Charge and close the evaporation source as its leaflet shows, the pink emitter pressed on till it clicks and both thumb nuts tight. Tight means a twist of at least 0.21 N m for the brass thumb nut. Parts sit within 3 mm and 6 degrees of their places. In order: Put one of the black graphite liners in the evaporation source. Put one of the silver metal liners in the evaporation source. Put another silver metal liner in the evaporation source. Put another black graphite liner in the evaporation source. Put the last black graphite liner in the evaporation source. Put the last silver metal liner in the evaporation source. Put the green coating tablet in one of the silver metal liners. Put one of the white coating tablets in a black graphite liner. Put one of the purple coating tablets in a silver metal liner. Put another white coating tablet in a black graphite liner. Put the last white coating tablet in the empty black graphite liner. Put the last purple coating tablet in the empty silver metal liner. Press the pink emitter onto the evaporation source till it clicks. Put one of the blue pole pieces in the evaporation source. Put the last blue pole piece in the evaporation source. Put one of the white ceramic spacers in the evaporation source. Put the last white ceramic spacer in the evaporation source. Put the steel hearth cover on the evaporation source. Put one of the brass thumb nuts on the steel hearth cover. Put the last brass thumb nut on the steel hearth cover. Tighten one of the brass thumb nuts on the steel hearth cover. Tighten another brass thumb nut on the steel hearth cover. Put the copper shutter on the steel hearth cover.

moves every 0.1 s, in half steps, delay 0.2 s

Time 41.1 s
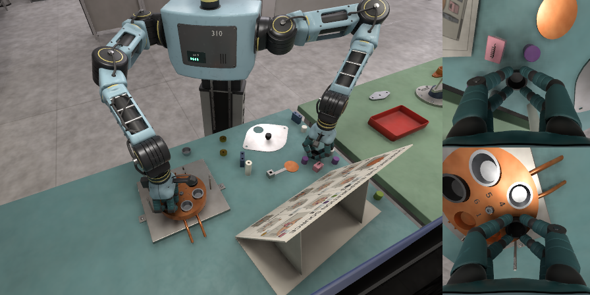C546 R457659348500600500502500400011t519487630i519514630m481513630r481487630e420584412 L582668405500600500417500556009t519513630i519488630m481487630r481514630e614572462

Rt499489501i500511501m500511501r500489501 L415410460500522500500i501510496m501510496r501490496
R497492504t499488501i500511500m500512501r500488500 L393424449500526500500i501510496m501510496r501490496
R496470509t499493501i500507501m500507501r500493501 L378444441500530500500i501510496m501510496r501490496
R491444522 L371460436500532500500i501510496m501510496r501490496
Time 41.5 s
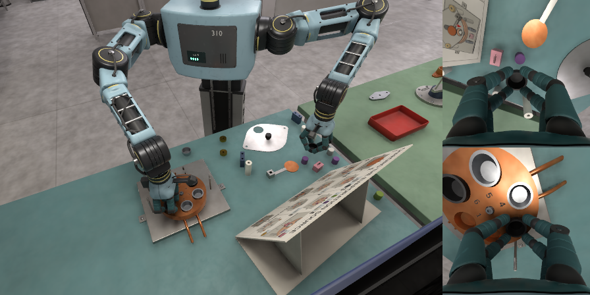C546 R457659348500600500502500400027t519478630i519521631m481521630r481479631e420584412 L573654400500600500422500563009t519513630i519488630m481487630r481514630e614574457

R481426555t500501500e433438518 L364472437500532500500t498494498i501510496m501510496r501490496
R469420585e405426535 L361478439500532500500i502510496m502510496r502490496
R460426615e392426548 L356482443498532501500i502510496m502510496r502490496
R456438630e391436560 L356484447498532501500i502510496m502510496r502490496e417548354
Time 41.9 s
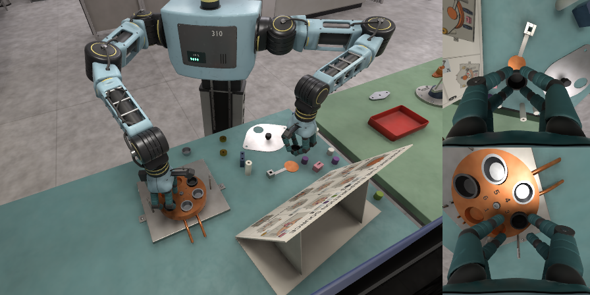C546 R456651352499600499502499400036t518474631i519526631m481526631r481474631e410575414 L553648389500600501435500576009t519513630i519488630m481487630r481514630e611585433

R454448638e396446569 L355484453498532501500t499494498i502509496m502510496r502490496
R455456640 L357486456498532501500i502509496m502509496r502490496
R453460641 L355486462498532501500i502509496m502509496r502490496
R454462643 L352486465498534501500i502509496m502509496r502490496
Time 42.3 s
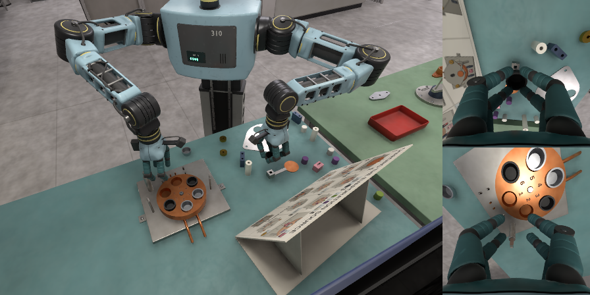C546 R448640374500600498502498400035t518475631i519526631m481526631r481474631e393565425 L527646380500600501451499587009t519513630i519488630m481487630r481514630e596592411

R452466644e420482590 L350486473498534501500i502509496m502509496r502490496
R455472640e426490592 L350486478498532501500i502510496m502510496r502490496
R463490620e441502577 L350488482498532501500i502510496m502510496r502490496
R471506593e456512558 L350490487496532502500i502510496m502510496r502489496
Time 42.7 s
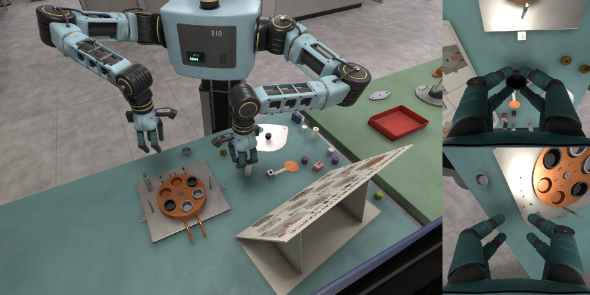C546 R441635394500600498502498400035t518475631i519526631m481526631r481474631e379562439 L506644374501600501466499594009t519513630i519488630m481487630r481514630e576595395

R483512558e473508536 L351498489496532502500i502510496m502510496r502489496
R491510531 L352506488497532504500i502510496m502510496r502489496
L359526489499528503500i502510496m502510496r502490496
L371546489499526503500i502510496m502510496r502490496
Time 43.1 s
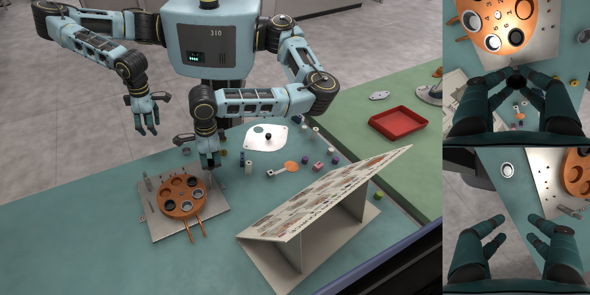C546 R436635408500600499502499400035t518475631i519526631m481526631r481474631e373563447 L481643372501600501483499599009t519513630i519488630m481487630r481514630e552595389

L402564494496518502500i502510496m502510496r502490496
L437572496496512502500i502510496m502510496r502490496
L470568498i502510496m502510496r502490496
L490556498497504504500i502510496m502510496r502490496
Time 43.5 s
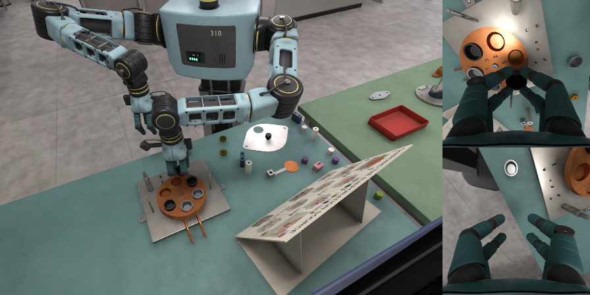C546 R436636409500600500502500400035t518475631i519526631m481526631r481474631e373563447 L461650370501600501496499600009t519513630i519488630m481487630r481514630e534597390

L502536499i502510496m502510496r502490496
Li502510496m502510496r502490496
Li502510496m502510496r502490496
L503502501i502510496m502510496r502490496
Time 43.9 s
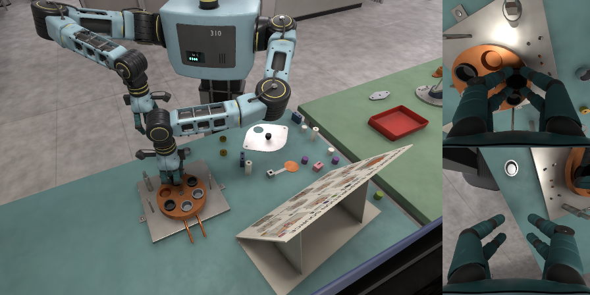C546 R436636409500600500502500400035t518475631i519526631m481526631r481474631e373563447 L459659370501600500499500600009t519513630i519488630m481487630r481514630e532600391

Li502510496m502510496r502490496
R503498501 Li502510496m502510496r502489496
Li502510496m502510496r502489496
Li502510496m502510496r502490496
R504498500 L505498502i502510496m502510496r502490496
Li502510496m502510496r502490496
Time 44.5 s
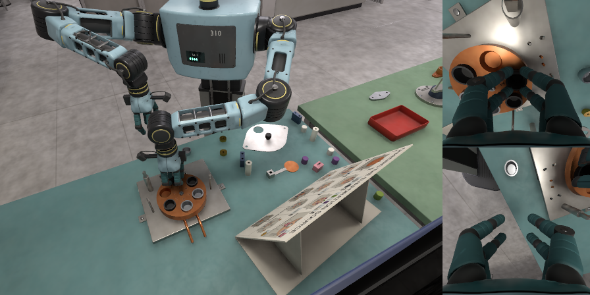C546 R436636409500600500502500400035t518475631i519526631m481526631r481474631e373563447 L459659370500600500499500600009t519513630i519488630m481487630r481514630e532600391

L505498502i502510496m502510496r502490496
Li502510496m502510496r502490496
Li502510496m502510496r502489496
Li502510496m502510496r502489496
Li502510496m502510496r502490496
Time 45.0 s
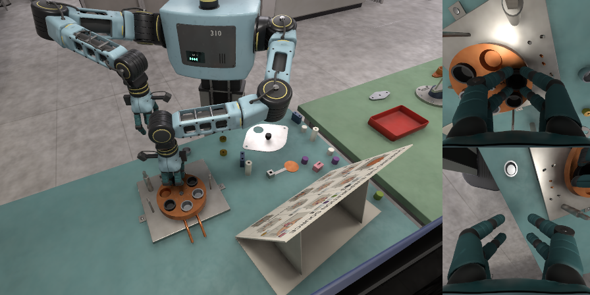C546 R436636409500600500502500400035t518475631i519526631m481526631r481474631e373563447 L459659370500600500499500600009t519513630i519488630m481487630r481514630e533600391

R511506503 L503500501t499497499i501505498m501506498r501494498
R525520505 Lt500499500i500501500m500501500r500499500
R545540509 L503502501t500502500i500498500m500498500r500502500
R564558510 Lt500504500i500496500m500496500r500504500
R576572513 Lt500510500i500490500m500490500r500509500
R584580515 L504498503t499515500i500485500m500485500r500514500
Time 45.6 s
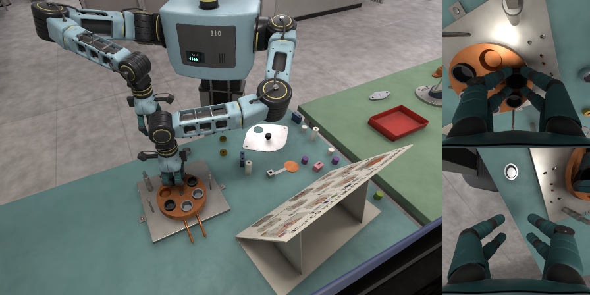C546 R441640409499600500502500400035t518475631i519526631m481526631r481474631e377564441 L459659370500600500499500600013t519515631i519485631m481485630r481516631e533600391

R584586515 L508484503500498500500t499511500i500489500m500489500r500510500
R582588515e575536423 L517460503500496500500t500505500i500494500m500494500
R570584514 L538438503500490500500r500501500
R553574511 L569426503500482500500
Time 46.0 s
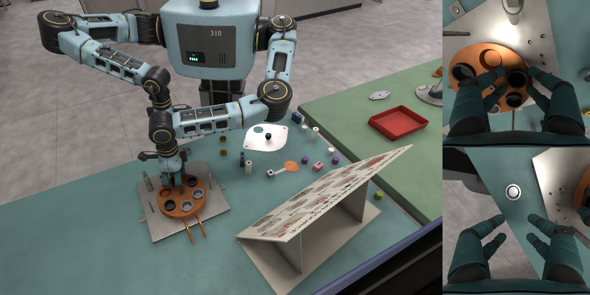C546 R453653411499600501502501400035t518475631i519526631m481526631r481474631e388568427 L460658370500600500498500600040t518529631i519473631m481472631r481528631e534599391

R536556509 L599426505500472500500
R521534505 L622434505500466500500
L633446506502464499500
L640456507502462499500
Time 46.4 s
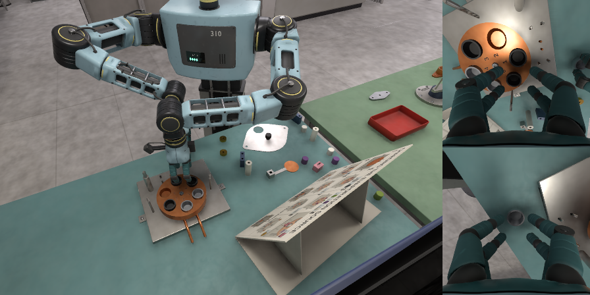C546 R462665412499600500502500400035t518475631i519526631m481526631r481474631e396574421 L473646370499600499485501599040t519528631i519472631m481472631r481528631e548595389

L643464508504460498500
L643470508503458496500
L646472509503458496500
L646474509501456497500
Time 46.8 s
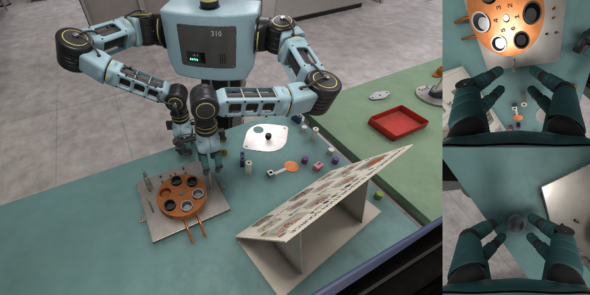C546 R462666412500600500502500400035t518475631i519526631m481526631r481474631e396574421 L496639371499600499464500593040t519528631i519472631m481472631r481528631e569593392

L647476510502456499500
L645476511502454499500
L645476511502454499500
L645474511501454497500
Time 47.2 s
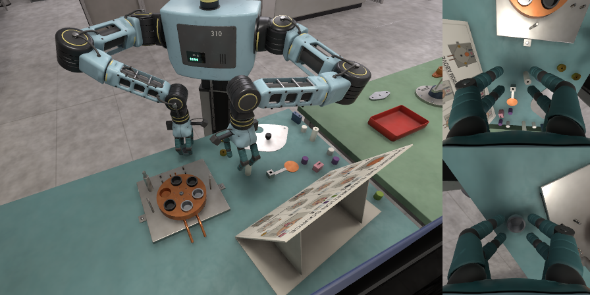C546 R462666412500600500502500400035t518475631i519526631m481526631r481474631e396574421 L516636372499600499445500584040t519528631i519472631m481472631r481528631e589591403

L643474512503452496500
L644472514503450496500
L644472514502450499500
L644470514502448499500
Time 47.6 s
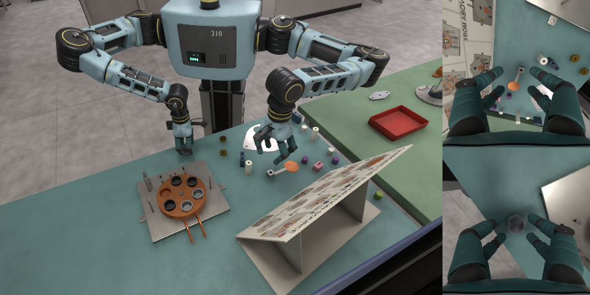C546 R462666412500600500502500400035t518475631i519526631m481526631r481474631e396574421 L540632373499600499426500567040t519528631i519472631m481472631r481528631e604587419

L644470514502448499500
L642470515501446497500
L642472515501444497500
L642474515501444497500
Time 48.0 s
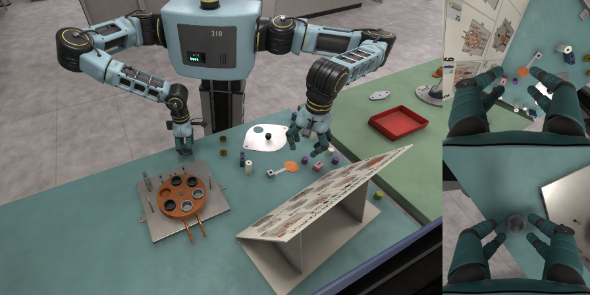C546 R462666412500600500502500400035t518475631i519526631m481526631r481474631e396574421 L566627375499600500408499540040t519528631i519472631m481472631r481528631e612582436

L645476516501444497500
L645480516499446498500
L646488513499450498500
L645500511499454498500e503494541
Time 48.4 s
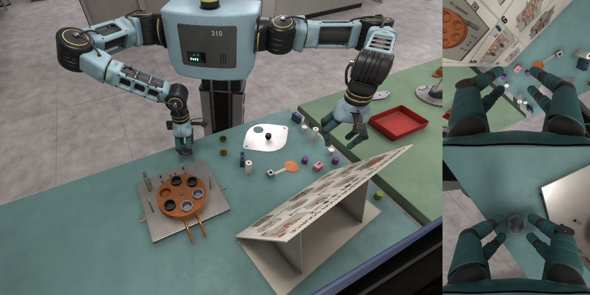C546 R462666412500600500502500400035t518475631i519526631m481526631r481474631e396574421 L586624377499600500401499513040t519528631i519472631m481472631r481528631e614578449

L640518507501466497500e501498524
L634538499501482497500e501504506
L622562489501504497500
L605584478499528498500
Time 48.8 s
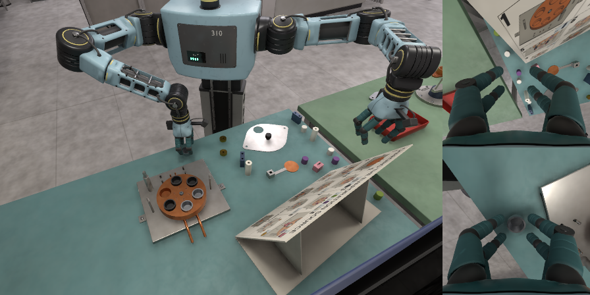C546 R462666412500600500502500400035t518475631i519526631m481526631r481474631e396574421 L612625378499600500401499489040t519528631i519472631m481472631r481528631e615577454

L583602464498546496500
L556616456498558496500
L526622451498562496500
L497624450498560496500
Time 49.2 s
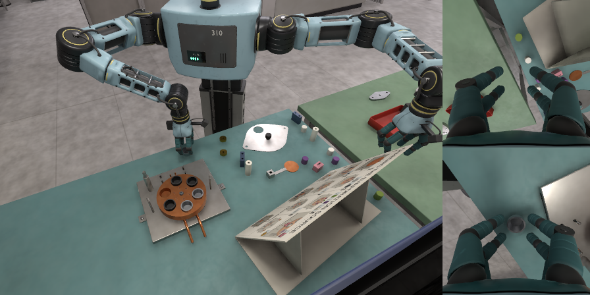C546 R462666412500600500502500400035t518475631i519526631m481526631r481474631e396574421 L626638374499600501400499504040t519528631i519472631m481472631r481528631e614579448

L478614457496550497500
L471596470496536497500
L474572484497522499500
L481542494
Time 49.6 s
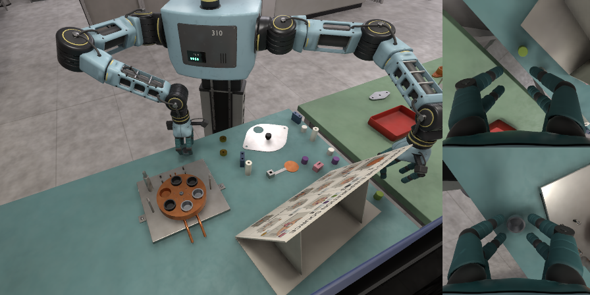C546 R462666412500600500502500400035t518475631i519526631m481526631r481474631e396574421 L626657366499600501406499534040t519528631i519472631m481472631r481528631e612584438

hold
hold
hold
hold
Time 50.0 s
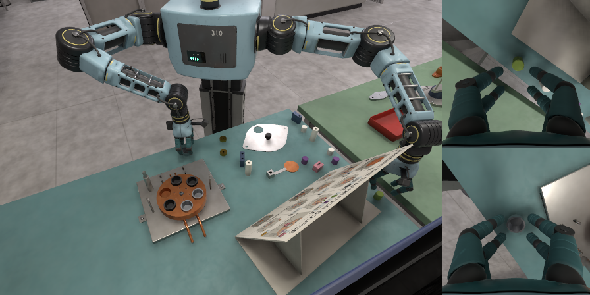C546 R462666412500600500502500400035t518475631i519526631m481526631r481474631e396574421 L624664364500600500409500541040t519528631i519472631m481472631r481528631e612585436

hold
L498498501
R496500502
R495500503
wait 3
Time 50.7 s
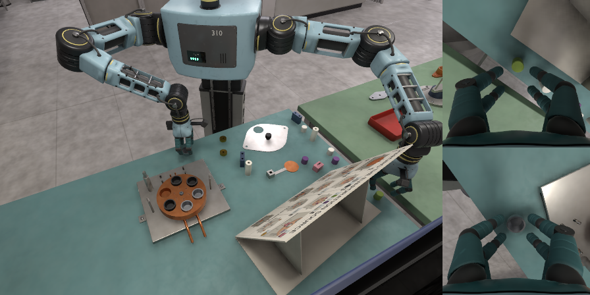C546 R462666412500600500502500400035t518475631i519526631m481526631r481474631e395574421 L624665364500600500409500541040t519528631i519472631m481472631r481528631e612585436

R497518504t500504501i500495500m500496501r500505500 L496516502t500496500i500504500m500504500r500496500
R497532504499502498500t500511501i500488500m500488501r500512500 L494532501499500498500t500489500i500511500m500511500r500489500
R497530504t500502500i500497499m500498500r500503499 L492532502t500489500i500511500m500511500r500489500
Rt500506498i500490497m500491497r500510497 L495520503t500498500i500502500m500502500r500498500
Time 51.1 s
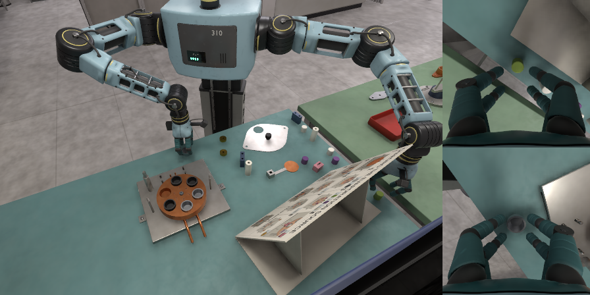C546 R462668413500600500502500400026t518479632i519522631m481522632r481479631e396576421 L624667364500600500409500541032t519524631i519476631m481476631r481524631e612586435

Rt500503499i500497499m500496499r500503499 Lt500497499i500506498m500506498r500494498
R499502503t500507498i500492498m500490497r500508498 Lt500493498i500512496m500512496r500488496
Rt500509497i500488496m500487495r500512496 Lt500489496i500517494m500517494r500483494
Rt500510496i500485494m500484494r500515494 Lm500512496
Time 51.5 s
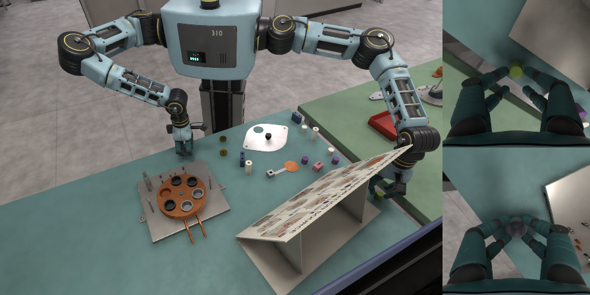C546 R462670413500600500501500400016t518484630i519516630m481516630r481485630e396577420 L623669364500600500409500541018t519518630i519483630m481485629r481515629e611586435

Rt500509497i500487495r500513495 Lt500490497m500507498
Li500514495r500496499
hold
hold
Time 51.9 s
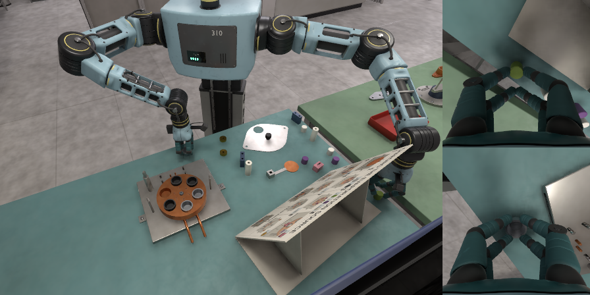C546 R462670412500600500501500400010t519487629i519513629m481513629r481487630e396577420 L623670364500600500409500541017t519517630i519484630m481493627r481506627e611586435

hold
hold
L495496503
hold
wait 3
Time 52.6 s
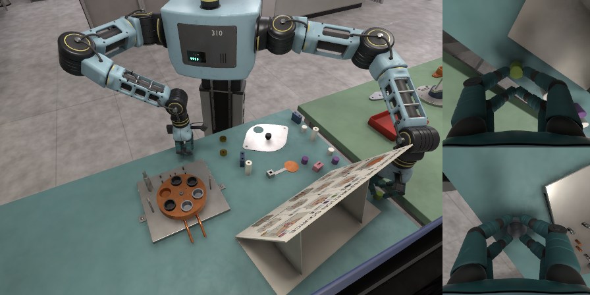C546 R462670412500600500501500400010t519487629i519513629m481513630r481487630e396577420 L623669364500600500409500541017t519516630i519484630m481493627r481506627e611586435

R497482495500498500500
R495464482500494500500
R490450454500486500500
R482446426500478500500
R479446401500472500500e496474506
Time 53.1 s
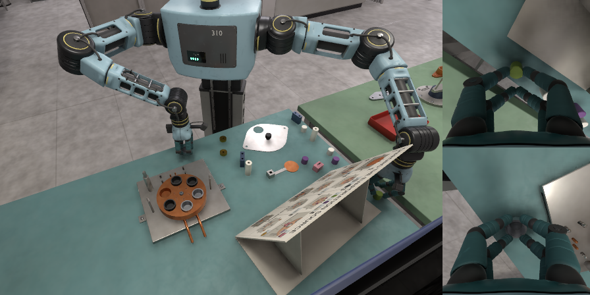C546 R462667411500600500503500400010t519487629i519513629m481513630r481487630e395575421 L623669364500600500409500541017t519516630i519484630m481493627r481506627e611586435

R475448389500468500500
R476448382500466500500
R476450382500466500500
R475454380498466501500
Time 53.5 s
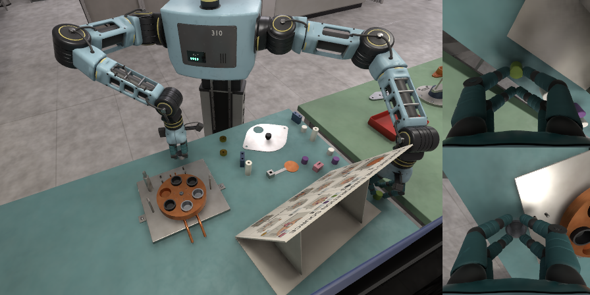C546 R458659395500600500518500402010t519487629i519513629m481513630r481487630e394572422 L623669364500600500409500541017t519516630i519484630m481493627r481506627e611586435

R475460380497466499500e529502483
R475474380497466499500
R476490387498468501500
R481516411498472501500
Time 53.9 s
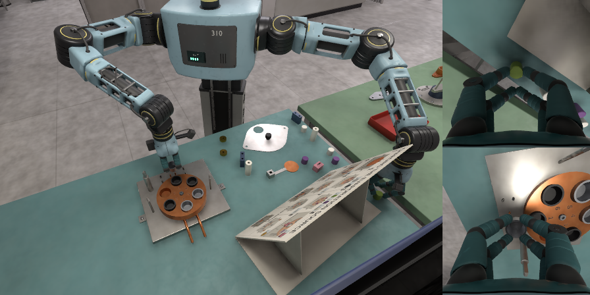C546 R455652375500600501537501407010t519487629i519513629m481513630r481487630e398572420 L623669364500600500409500541017t519516630i519484630m481493627r481506627e611586435

R487536439498480501500
R491546469497488499500
R495544487
R496532497
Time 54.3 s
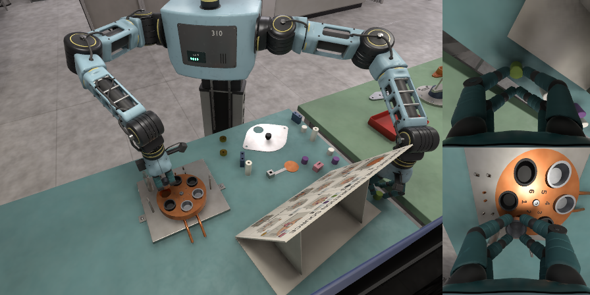C546 R452654360500600502550501413010t519487629i519513629m481513630r481487630e404578416 L623669364500600500409500541017t519516630i519484630m481493627r481506627e611586435

hold
R499506503498500501500
hold
hold
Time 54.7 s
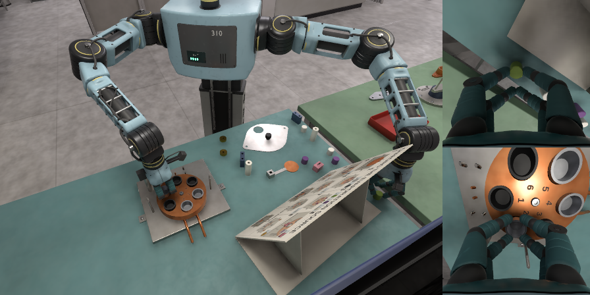C546 R452659359500600501551500414010t519487629i519513629m481513630r481487630e405580416 L623669364500600500409500541017t519516630i519484630m481493627r481506627e611586435

hold
R497500504t500505498i500491496m500490496r500510496 L506478508500492500500
Rt500498500i500500499m500500499r500501499 L514454518500480500500
Rt499489501i500510501m500510501r500490501 L521428537500456500500
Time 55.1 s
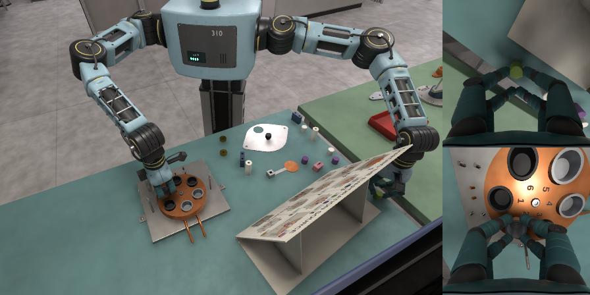C546 R452660359500600500551500414010t519487629i519513629m481513630r481487630e405580416 L623669364500600500408500540017t519516630i519484630m481493627r481506627e612586435

R499500503t499487502i500513502m500514502r500487502 L517410556500432500500
R499498503t499488501i500514501m500514501r500486501 L497404578500418500500
R499492503t500492501i500508501m500509501r500491501 L469404590500418500500e512460597
R497472504t500495500i500503500m500506500 L436410591501428502500e505466598
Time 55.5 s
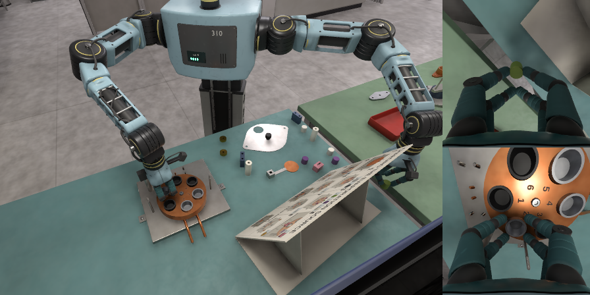C546 R452659359500600500551500414034t518475631i519524631m481524631r481476631e405580416 L626656371501600499400501510017t519516630i519484630m481493627r481506627e614580445

R497442504t501500500m500501500r500499500 L412420583501442502500e499472586
R495410512t500502500r500501500e488450511 L388432566e498482562
R494390523e478438518 L372444545503490501500
R488392551m500499500 L361456517503518501500
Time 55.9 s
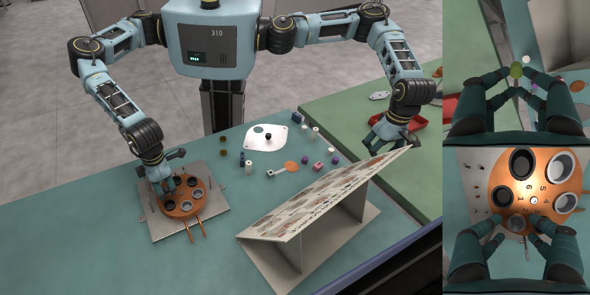C546 R452652360500600500551500414040t519472631i519527631m481528631r481472631e404576416 L614643384501600499403501476017t519516630i519484630m481493627r481506627e614575461

R484412578m500499500 L356468495503540501500
R469450601 L353478476504556503500
R454488613 L352484465502568504500
R432514609e416494568 L353490458501574502500
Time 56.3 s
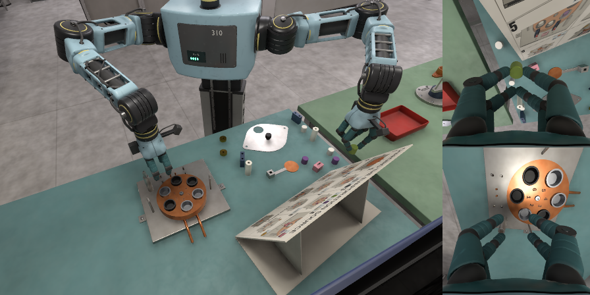C546 R449637370500600499551499414039t518473631i519527631m481528631r481472631e395567423 L591637385501600500400501491017t519516630i519483630m481493627r481506627e615575457

R412526596e414502578 L355494453501578502500
R394532579e417512583 L356496450500578500500
R388538562e426524580 L357498449501578502500
R403544543e445526564 L356498447498576501500
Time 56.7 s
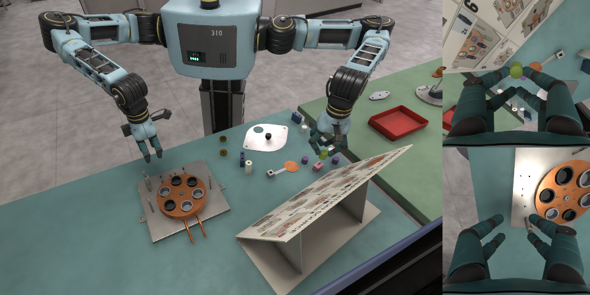C546 R437640385500600499551499414039t518473631i519527631m481528631r481473631e380567435 L568636377501600501406501533017t519516630i519483630m481493627r481506627e613582439

R430548529 L357500449499576503500
R460538518 L357500449498572501500
L358500451498570501500e410524384
L359502453498568501500e401518393
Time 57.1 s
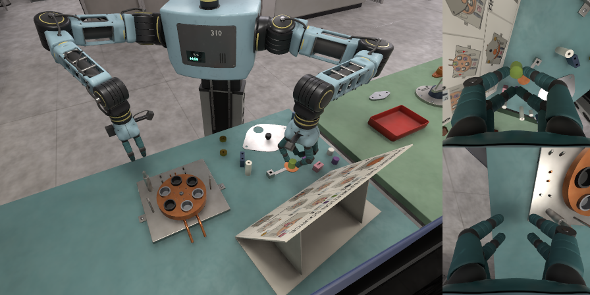C546 R424647390501600500551500414039t518473631i519527631m481528631r481473631e373571444 L545636368501600501428500569017t519516630i519483630m481493627r481506627e603589418

R497502504 L357500454498566501500
L356502455498564501500
L357504456498562501500
L357508458499562503500
